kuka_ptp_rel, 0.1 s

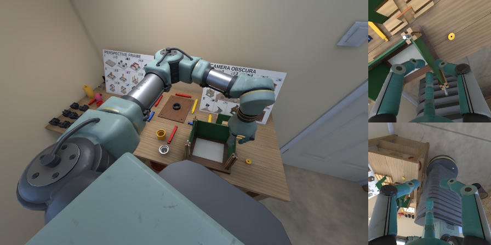R joints 4 124 -8 108 -68 89 -19, 336 -428 322, 0 29 -96, -100 0 0, 49, tips 0 -33 147, 28 16 147, -28 16 146. L joints 92 21 -92 113 -124 102 -12, 431 24 159, 5 -6 -100, 31 -95 8, 24, tips 0 20 147, 17 -10 147, -17 -10 146. Torso joints 329. Base. Head 35 50. Camera 88 42 599, 52 37 -77, 57 -82 0

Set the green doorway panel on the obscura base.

R: GRIP(49.4)
L: PTP_REL {A1 1.07, A2 -0.04, A3 0.65, A4 -1.43, A5 0.66, A6 1.08, A7 1.14}
L: GRIP(16.8)
L: SET_thumb({thumb_x 0.0, thumb_y -4.0, thumb_z -1.0})
L: SET_index({index_x -4.3, index_y 3.3, index_z -1.5})
L: SET_middle({middle_x 4.2, middle_y 3.0, middle_z -2.0})
